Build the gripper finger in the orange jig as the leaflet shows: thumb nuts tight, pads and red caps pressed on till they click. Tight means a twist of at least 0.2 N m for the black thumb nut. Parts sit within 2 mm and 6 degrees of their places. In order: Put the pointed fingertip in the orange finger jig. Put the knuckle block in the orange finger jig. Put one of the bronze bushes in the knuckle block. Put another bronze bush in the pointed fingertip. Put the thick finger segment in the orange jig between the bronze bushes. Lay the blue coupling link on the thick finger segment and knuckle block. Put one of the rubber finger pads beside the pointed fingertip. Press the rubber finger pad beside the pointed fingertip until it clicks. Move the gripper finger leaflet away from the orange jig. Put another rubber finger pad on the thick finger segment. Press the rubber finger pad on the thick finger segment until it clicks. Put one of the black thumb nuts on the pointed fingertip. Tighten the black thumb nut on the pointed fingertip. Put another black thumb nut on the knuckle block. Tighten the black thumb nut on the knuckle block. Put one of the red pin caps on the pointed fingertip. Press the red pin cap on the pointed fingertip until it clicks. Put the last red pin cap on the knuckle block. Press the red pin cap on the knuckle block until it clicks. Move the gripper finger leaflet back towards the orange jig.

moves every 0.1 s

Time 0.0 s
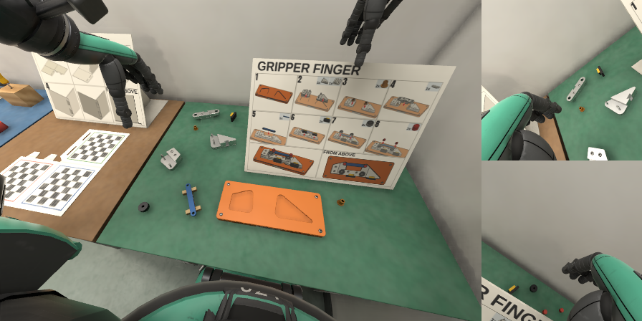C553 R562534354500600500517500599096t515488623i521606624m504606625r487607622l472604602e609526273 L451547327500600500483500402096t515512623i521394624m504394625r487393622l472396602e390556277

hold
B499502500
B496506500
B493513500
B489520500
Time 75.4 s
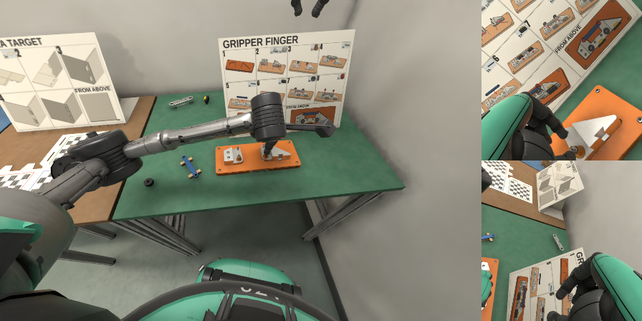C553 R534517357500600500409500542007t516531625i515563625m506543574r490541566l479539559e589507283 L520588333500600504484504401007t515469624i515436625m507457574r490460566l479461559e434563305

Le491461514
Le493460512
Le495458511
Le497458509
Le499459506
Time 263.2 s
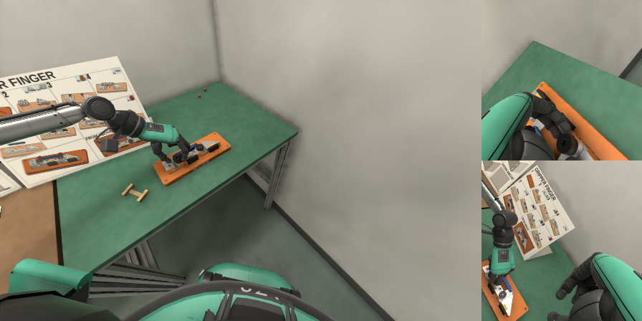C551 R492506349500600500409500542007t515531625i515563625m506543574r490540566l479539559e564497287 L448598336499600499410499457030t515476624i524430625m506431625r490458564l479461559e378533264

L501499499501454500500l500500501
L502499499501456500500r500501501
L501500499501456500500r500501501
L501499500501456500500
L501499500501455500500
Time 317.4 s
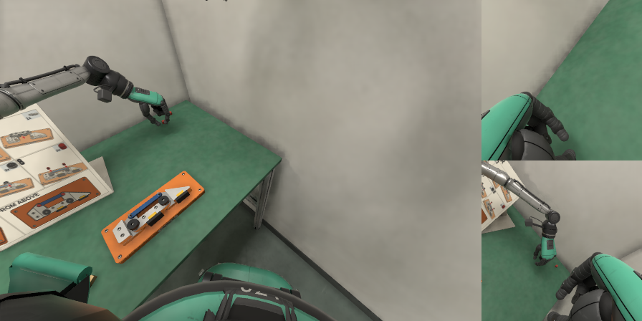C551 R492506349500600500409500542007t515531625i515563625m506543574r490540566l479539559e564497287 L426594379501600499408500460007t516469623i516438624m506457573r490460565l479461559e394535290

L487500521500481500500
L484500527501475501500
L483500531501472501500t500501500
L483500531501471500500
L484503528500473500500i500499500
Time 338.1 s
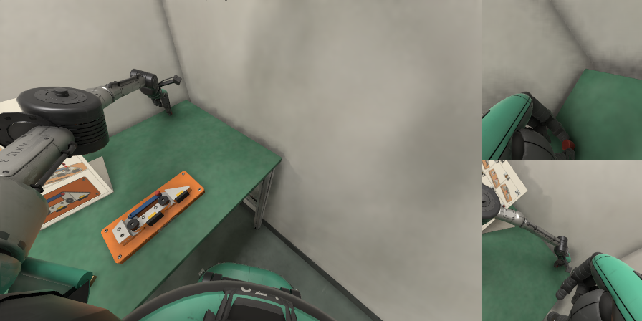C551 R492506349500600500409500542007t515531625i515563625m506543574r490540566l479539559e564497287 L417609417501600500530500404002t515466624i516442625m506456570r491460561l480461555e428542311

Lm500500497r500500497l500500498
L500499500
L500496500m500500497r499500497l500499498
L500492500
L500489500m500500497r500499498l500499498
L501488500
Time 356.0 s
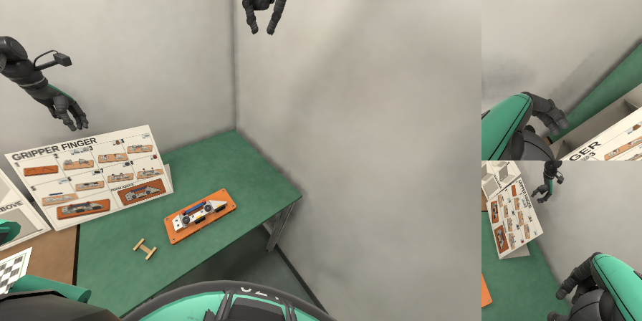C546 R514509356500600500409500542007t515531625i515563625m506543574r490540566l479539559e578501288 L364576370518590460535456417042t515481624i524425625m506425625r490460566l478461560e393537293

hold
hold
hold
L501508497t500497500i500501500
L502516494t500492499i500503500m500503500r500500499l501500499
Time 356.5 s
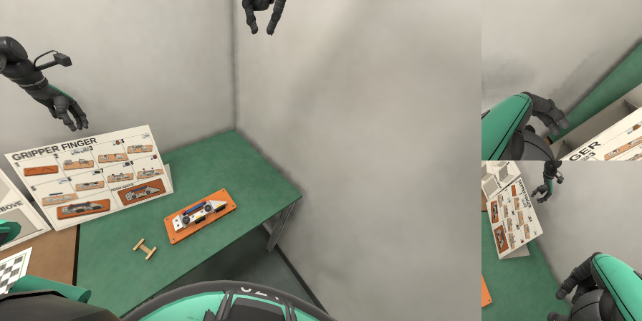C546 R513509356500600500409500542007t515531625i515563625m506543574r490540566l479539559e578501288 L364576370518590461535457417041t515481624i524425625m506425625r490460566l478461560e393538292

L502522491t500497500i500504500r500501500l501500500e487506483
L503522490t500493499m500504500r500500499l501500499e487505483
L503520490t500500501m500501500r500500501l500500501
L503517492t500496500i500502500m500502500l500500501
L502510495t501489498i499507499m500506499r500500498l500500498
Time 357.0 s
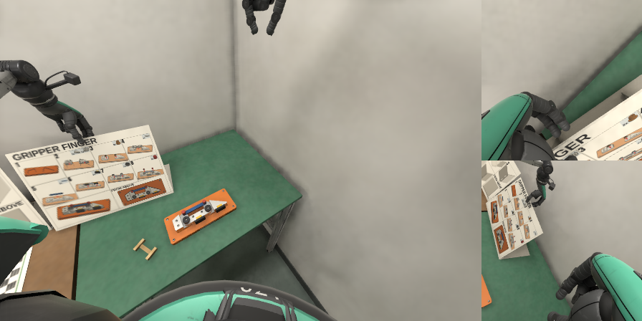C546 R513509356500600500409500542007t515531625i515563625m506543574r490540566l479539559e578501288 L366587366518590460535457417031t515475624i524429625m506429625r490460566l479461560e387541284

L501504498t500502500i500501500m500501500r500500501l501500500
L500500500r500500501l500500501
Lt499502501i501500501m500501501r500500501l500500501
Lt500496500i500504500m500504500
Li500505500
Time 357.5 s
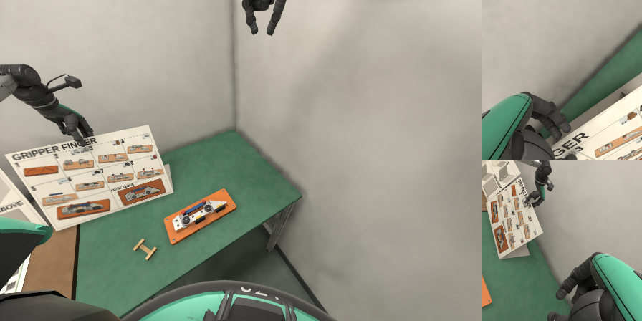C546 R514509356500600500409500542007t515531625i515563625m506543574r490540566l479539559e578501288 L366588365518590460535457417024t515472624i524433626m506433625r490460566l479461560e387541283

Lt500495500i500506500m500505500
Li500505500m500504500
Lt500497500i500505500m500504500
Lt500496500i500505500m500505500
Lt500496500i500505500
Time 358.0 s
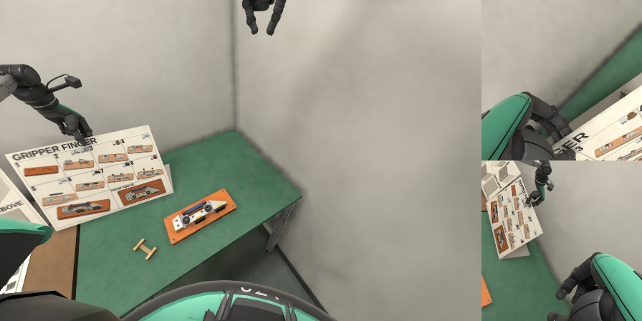C546 R514509356500600500409500542007t515531625i515563625m506543574r490540566l479539559e578501288 L366588365518590460535457417013t515467624i524440625m506439625r490460566l479461559e387541283

Lt500496500i500506500m500505500
Lt500496500i500506500m500505500
Lt500496500i500506500m500505500
Lt500501500m500505500
Lt500495498i499504498m500501499
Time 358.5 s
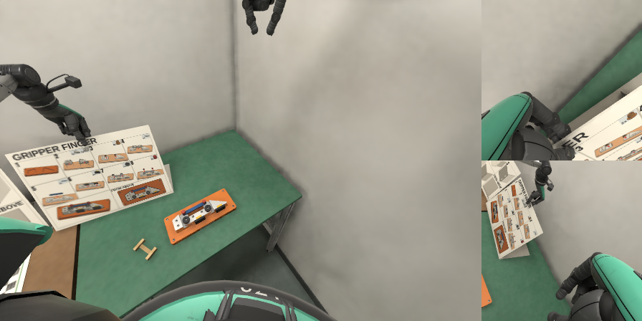C546 R514509356500600500409500542007t515531625i515563625m506543574r490540566l479539559e578501288 L366588365518590461535457417001t515463625i524447626m506447625r490460566l479461559e387541283

Lt501484494i497508496m500505496r500500498l500500498
L500499499t503473488i496512494m499509494r500500497l501500497
L502496496502500501500t503472487i496513494m499510494r500500497
L504494492504500502500t504474488i497514493m499511494r500500497l501499497
L506490487505500502500i498515493r500500497
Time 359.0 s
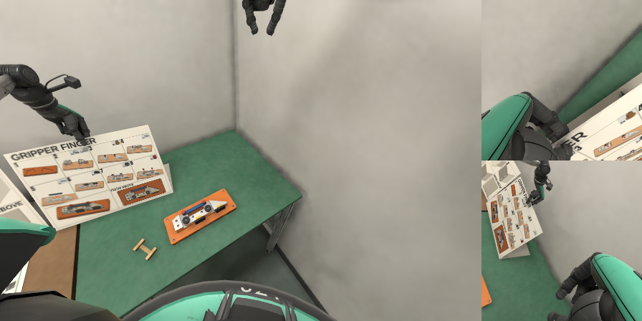C546 R514509356500600500409500542007t515531625i515563625m506543574r490540566l479539559e578501288 L366587364517591463536459416000t514460623i522448625m506447624r490460563l479461556e385540279

L507488484506500502500r500500497l500500498
L507488483507500503500i496514494r500500497l500500498
L507490482507500503500
L507490482507500502500t502474488r500499497l500499498
L508490482506500502500
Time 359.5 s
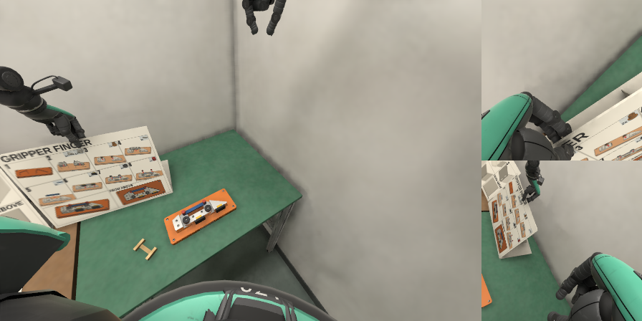C546 R514509356500600500409500542007t515531625i515563625m506543574r490540566l479539559e578501288 L369583356512596474537471412000t516460624i525448625m506448624r490460558l479460553e378531263

L508488482506500502500
L508486482506500502500r500499499l500499499
L508484483507500502500
L507484484506500502500
L506486487505500502500r499499499
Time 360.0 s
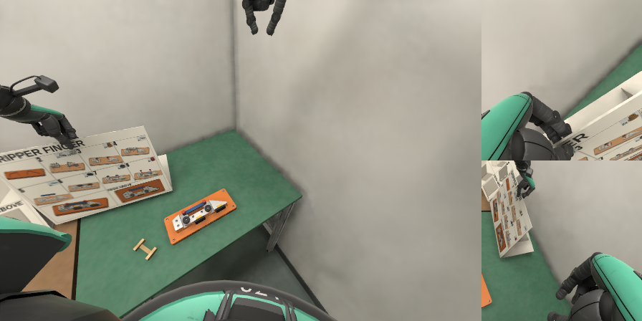C546 R514509356500600500409500542007t515531625i515563625m506543574r490540566l479539559e578501288 L373577348508598484538483409000t515460624i525449625m506448624r490459557l478458551e377520248

L505489490503500501500
L503494495502500501500
hold
hold
hold
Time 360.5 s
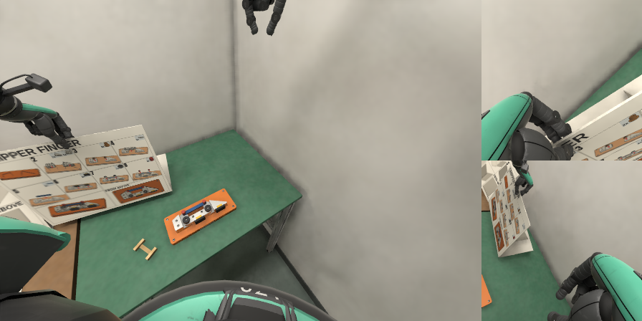C546 R514509356500600500409500542007t515531625i515563625m506543574r490540566l479539559e578501288 L374574346506599488539487409000t515460624i525449625m506448624r490458556l478458551e377518244

hold
hold
hold
L501499498
Lt504474488i495514493r500499500
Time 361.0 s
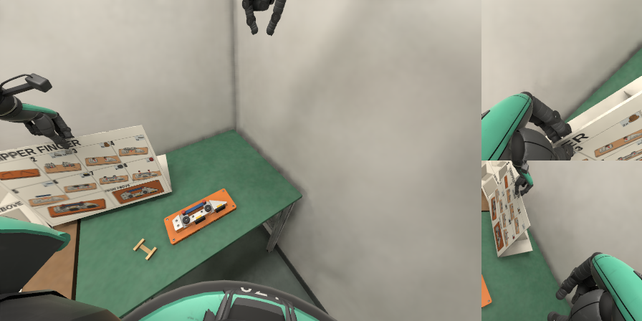C546 R514509356500600500409500542007t515531625i515563625m506543574r490540566l479539559e578501288 L374574345506599488539486409000t515460624i525449625m506448624r490458556l478458551e377518244

hold
L500498499
hold
hold
L500496500
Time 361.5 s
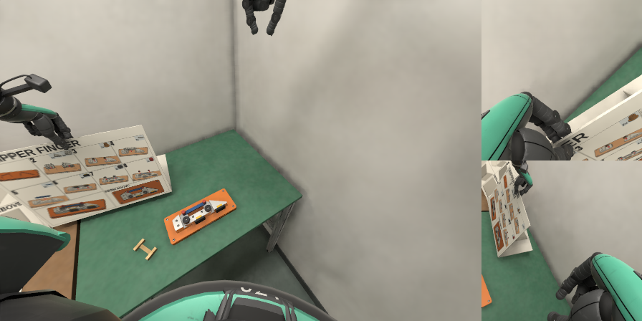C546 R514509356500600500409500542007t515531625i515563625m506543574r490540566l479539559e578501288 L374574345506599488539486409000t515460624i524449625m506448624r490457556l478458551e377517244

L500493500
L500490500
L501487500
L503483501
L507480502
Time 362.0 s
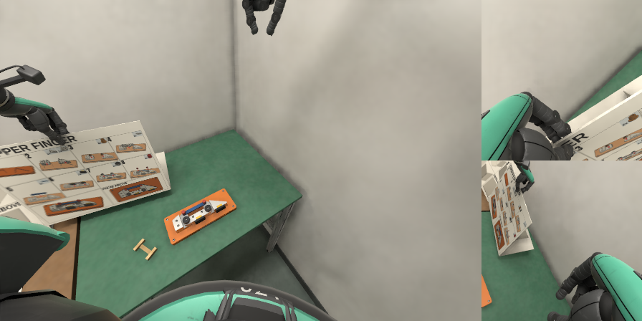C546 R514509356500600500409500542007t515531625i515563625m506543574r490540566l479539559e578501288 L374570345506599488539487409000t515460624i524449625m506448624r490457556l478458551e377517244

L515484505
L524490509500499500500e498510512
L533496512499498500500
L537497514500497500500
L540499514
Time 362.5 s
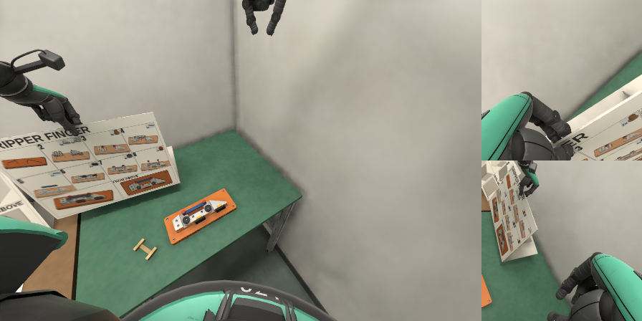C546 R514509356500600500409500542007t515531625i515563625m506543574r490540566l479539559e578501288 L387565350506599488541486410000t515460624i524449625m506448624r490457556l478458551e377522250

L540499514500498500500
L540499513500498500500
L539499513500498500500
L539499514500498500500
L539499515500498500500
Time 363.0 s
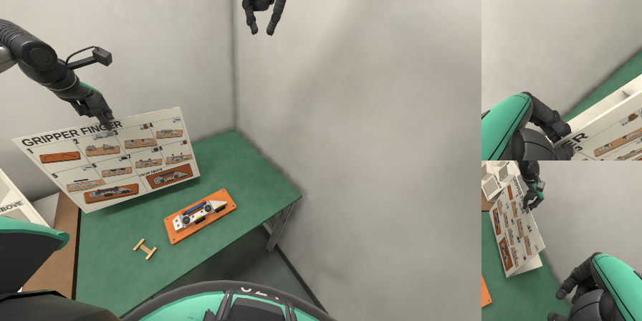C546 R514509356500600500409500542007t515531625i515563625m506543574r490540566l479539559e578501288 L407565357506599488544486411000t515460624i524449625m506448624r490457556l478458551e378532265

L539498515500498499500
L539499514500498500500
L539498514500498500500
L540497515500498500500
L539497514500498500500
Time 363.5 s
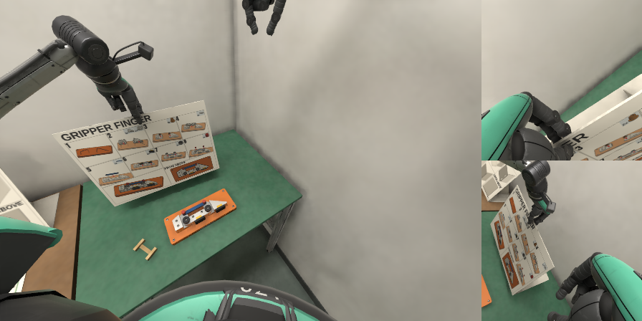C546 R514509356500600500409500542007t515531625i515563625m506543574r490540566l479539559e578501288 L426565364507599488548486413000t515460624i524449625m506448624r490457556l478458551e387543283

L540497513500498500500
L540498513500498500500
L540499513500497500500
L538500513
L537500514500498500500
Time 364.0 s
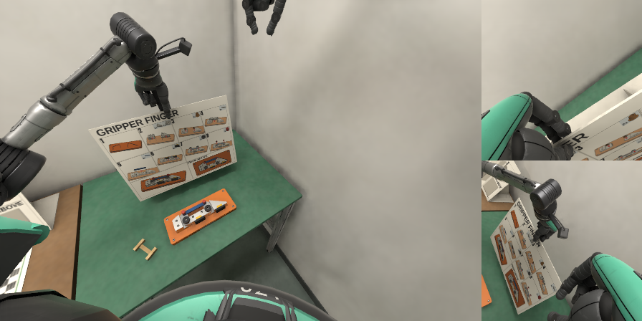C546 R514509356500600500409500542007t515531625i515563625m506543574r490540566l479539559e578501288 L446565371508599488551486415000t515460624i524449625m506448624r490457556l478458551e401548299

L537500514500498500500e528499522
L537500513500498500500
L534501513501498500500
L530503512501498500500
L522508509
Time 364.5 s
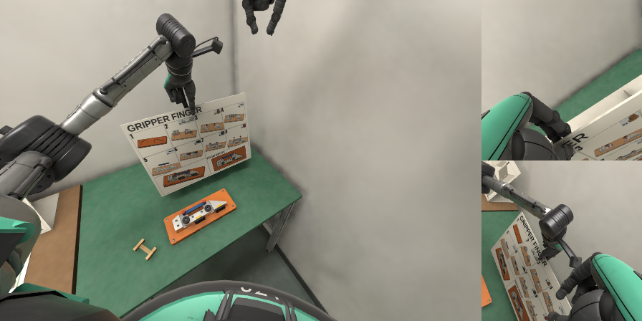C546 R514509356500600500409500542007t515531625i515563625m506543574r490540566l479539559e578501288 L463566378508599488554486417000t515460624i524449625m506448624r490457556l478458551e416548309

L514513505
L507517502
L502517500
L500517499
L500516499
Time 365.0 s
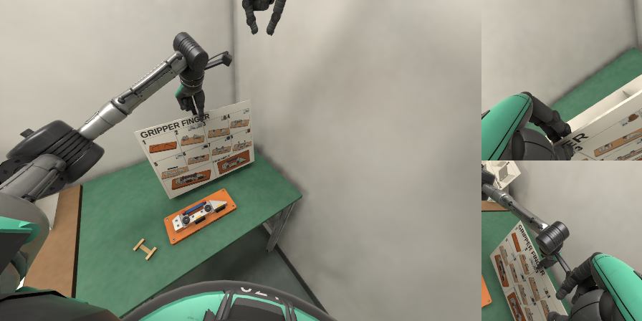C546 R513509356500600500409500542007t515531625i515563625m506543574r490540566l479539559e578501288 L468574380508599489554486417000t515460624i524449625m506448624r490457556l478458551e419551309

L499515501500499499500
L498513504499499498500
L494510509496500497500
L490507514494501497500
L488506516494500496500
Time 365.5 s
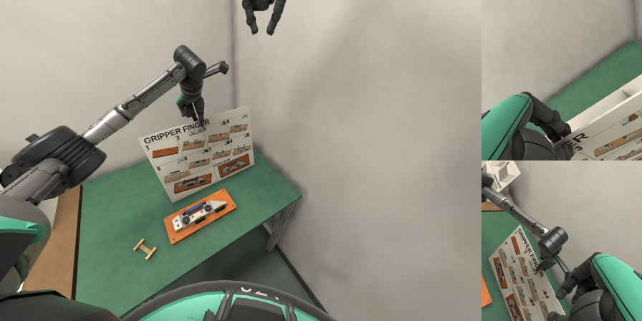C546 R514509356500600500409500542007t515531625i515563625m506543574r490540566l479539559e578501288 L465581383511598484554480418000t515460624i524449625m506448624r490457556l478458551e419553309

L489506516494500496500
L489506516494500495500
L489507516493500495500
L490508517493500496500
L490508517494500496500
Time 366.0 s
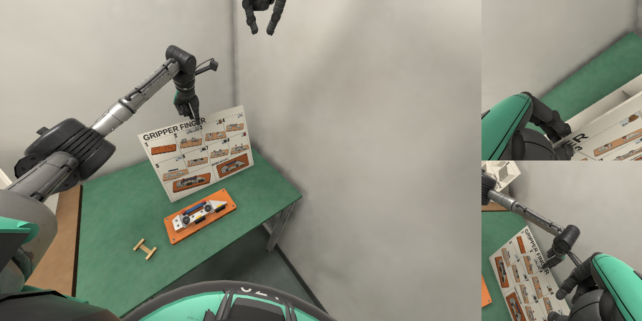C546 R514509356500600500409500542007t515531625i515563625m506543574r490540566l479539559e578501288 L461584390519594473552467421000t515460624i524449625m506448624r490457556l478458551e425550312

L491507516494500496500
L491506514495500496500
L493505512496500497500
L494503509498500498500i495515493m499510495
R500499499
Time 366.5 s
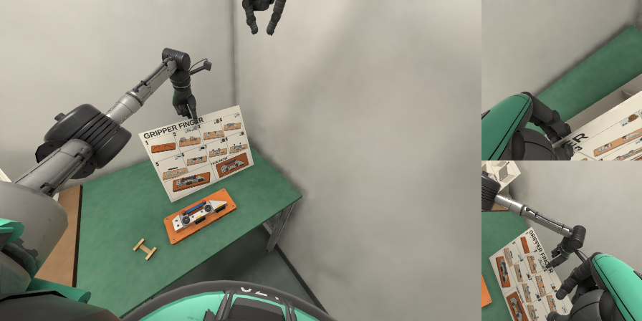C546 R514509356500600500409500542007t515531625i515563625m506543574r490540566l479539559e578501288 L456587397524590464549456425000t515460624i524449625m506448624r490457556l478458551e433546315

hold
hold
hold
hold
L500500500
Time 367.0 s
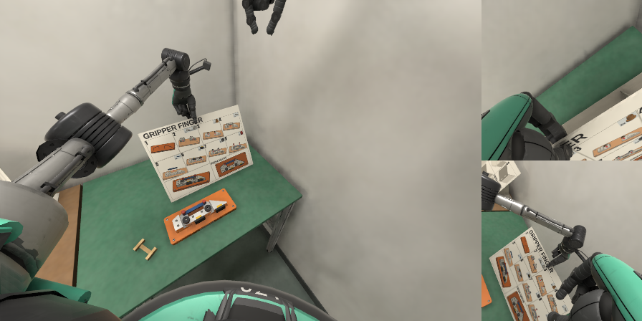C546 R513509356500600500409500542007t515531625i515563625m506543574r490540566l479539559e578501288 L456588398525590464549456425000t514460624i517448625m504447624r490457556l478458551e433546315

hold
hold
L500499500
Lt505475489m501511494
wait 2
L500500499t502487495i503510496m499505497
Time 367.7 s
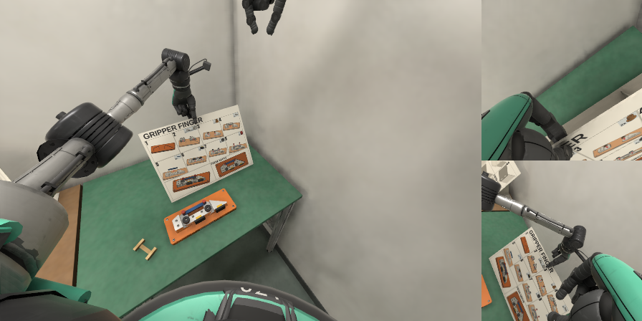C546 R513509356500600500409500542007t515531625i515563625m506543574r490540566l479539559e578501288 L456588398525590464549456425000t514461624i517449625m507448624r490457556l478458551e433546315

Lt500499500i500499500m499500500
Lt500501500i499499500m499499500
Lt500501500i498498500m499498500
Lt500501500i498498500m499498500
Lt500502500i499497500m500497500
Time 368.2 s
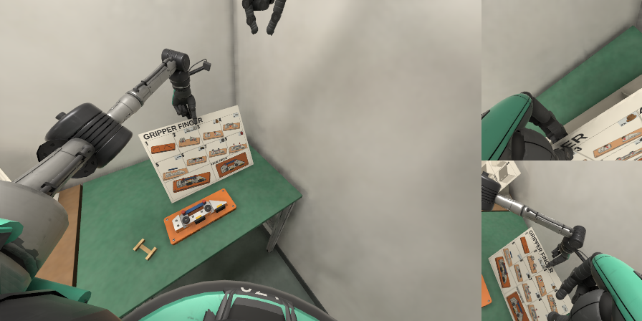C546 R513509356500600500409500542007t515531625i515563625m506543574r490540566l479539559e578501288 L456588398525590464549456425003t513463624i517445625m505445624r490457556l478458551e433546315

L500499500t501509500i501491500m500491500r500502504l500502504
Lt501514500i503486500m501487500r500501503l500501504
Lt501514500i503486500m501486501r500502507l501503504
Li504489500m501490501l501502503
Li504494500r500501505l501501503
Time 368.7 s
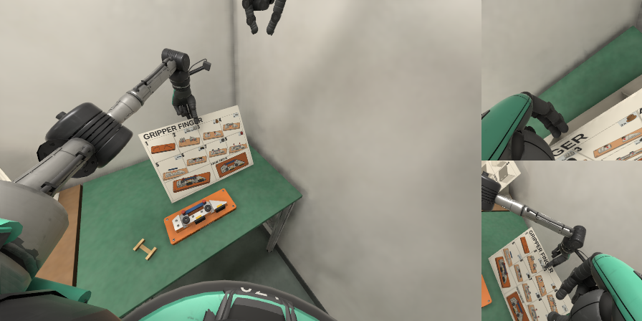C546 R513509356500600500409500542007t515531625i515563625m506543574r490540566l479539559e578501288 L456588398525590464549456425035t514478624i521428625m506428625r490460563l479462557e433546315

Lr500500502
Lr500500502
Li501500500l500500501
L499496501l500500501
L497489504
L496481507
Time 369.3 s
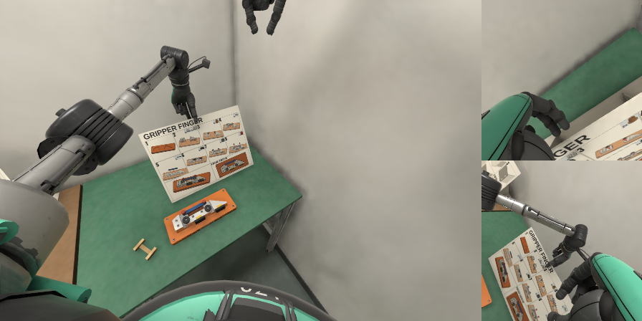C546 R514509356500600500409500542007t515531625i515563625m506543574r490540566l479539559e578501288 L455585399525590464549456425037t514479624i524427625m506427625r490460566l478461559e434544316

L496476507
L497476505
L498478502
L499484500
L499492500
